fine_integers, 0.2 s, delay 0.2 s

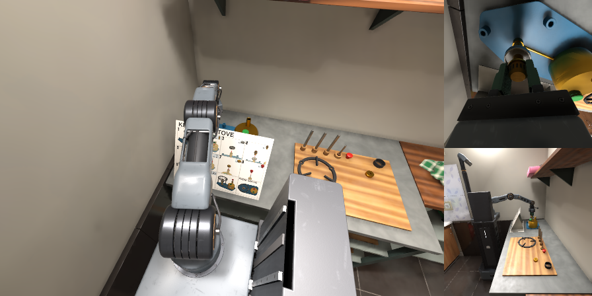R 200 -609 137, 0 0 -100, -85 -53 0, 30. Base. Head -75 52. Camera -41 94 835, 16 -59 -79, -97 -26 0
20026,-60862,13720,-27435,15243,31,3003,0,0,0,-13076,9087

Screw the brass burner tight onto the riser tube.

20014,-60874,13756,-26069,17470,23,2429,3,0,5,-13062,9089
